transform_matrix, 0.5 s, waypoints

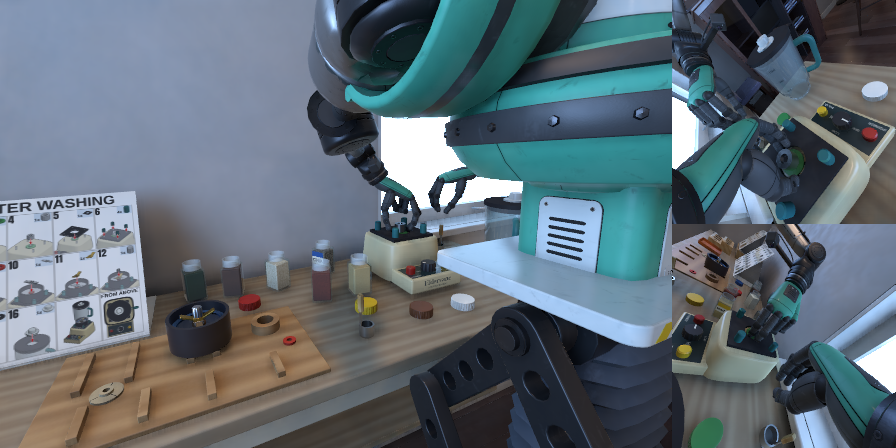R 540 -271 150, 12 24 -96, 42 87 26, 10, tips 15 35 124, 21 59 125, 4 60 125, -12 60 122, -27 62 109. L 524 -114 121, 0 1 -100, 32 95 1, 43, tips 15 -18 124, 24 -76 125, 7 -76 125, -10 -40 63, -21 -39 57. Base. Camera -213 372 343, 90 -37 -24, -38 -92 -3
right matrix: -0.898 0.423 0.117 0.540 0.439 0.867 0.237 -0.271 -0.001 0.264 -0.965 0.150; gripper: 0.010; thumb: 0.015 0.035 0.124; index: 0.021 0.059 0.125; middle: 0.004 0.060 0.125; ring: -0.012 0.060 0.122; little: -0.027 0.062 0.109
left matrix: -0.948 0.317 0.002 0.524 0.317 0.948 0.007 -0.114 0.001 0.007 -1.000 0.121; gripper: 0.043; thumb: 0.015 -0.018 0.124; index: 0.024 -0.076 0.125; middle: 0.007 -0.076 0.125; ring: -0.010 -0.040 0.063; little: -0.021 -0.039 0.057
base: 0.000 0.000 0.000

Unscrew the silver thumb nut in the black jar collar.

right matrix: -0.898 0.423 0.117 0.539 0.439 0.867 0.236 -0.271 -0.001 0.264 -0.965 0.150; middle: 0.004 0.059 0.125; little: -0.027 0.061 0.109
left matrix: -1.000 0.016 -0.005 0.518 0.016 1.000 0.009 -0.107 0.005 0.009 -1.000 0.171; index: 0.025 -0.076 0.125; ring: -0.010 -0.040 0.066; little: -0.021 -0.039 0.059
